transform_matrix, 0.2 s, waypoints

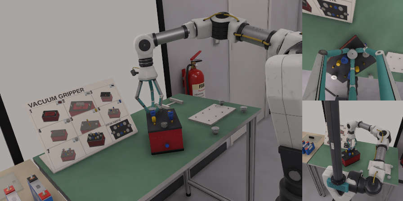R 574 105 134, 0 0 -100, -33 -94 0, 24, tips 0 -19 198, 15 9 199, -17 9 198. Base. Camera -188 721 517, 74 -59 -33, -66 -74 -13
matrix: 0.945 -0.328 0.000 0.574 -0.328 -0.945 -0.002 0.105 0.001 0.002 -1.000 0.134; gripper: 0.024; thumb: 0.000 -0.019 0.198; index: 0.015 0.009 0.199; middle: -0.017 0.009 0.198
base: 0.000 0.000 0.000

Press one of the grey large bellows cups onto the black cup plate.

matrix: 0.945 -0.328 0.004 0.574 -0.328 -0.945 0.001 0.105 0.003 -0.002 -1.000 0.141; gripper: 0.000; thumb: 0.000 -0.011 0.196; index: 0.006 0.004 0.195; middle: -0.008 0.003 0.195
